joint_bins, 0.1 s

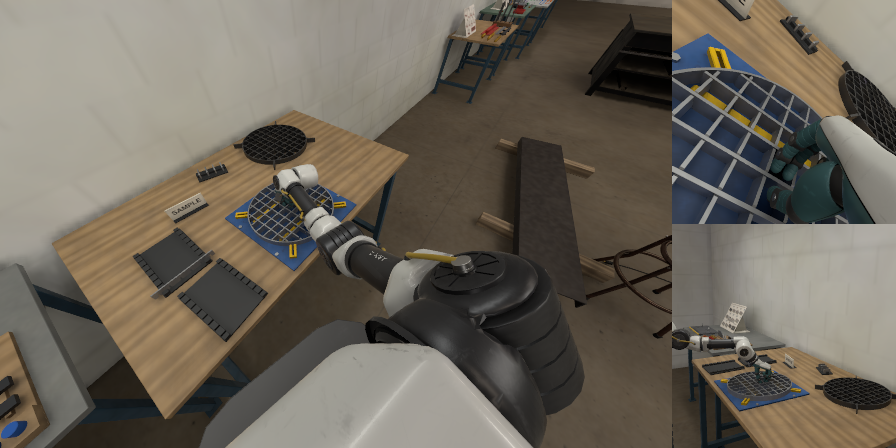R joints 42 7 49 19 -53 -22, 656 -276 37, 4 0 -100, 97 22 4, 13, tips 15 33 125, 24 60 125, 6 61 125, -10 40 66, -21 39 60. Torso joints 454. Base. Head -38 52. Camera 52 -50 699, 48 -38 -79, -62 -79 0

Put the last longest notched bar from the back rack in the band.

126 127 137 124 122 134 35 128 128 128 128 128 128 128 128 128 128 128 128 128 128 128 128 128 128 128 128 128
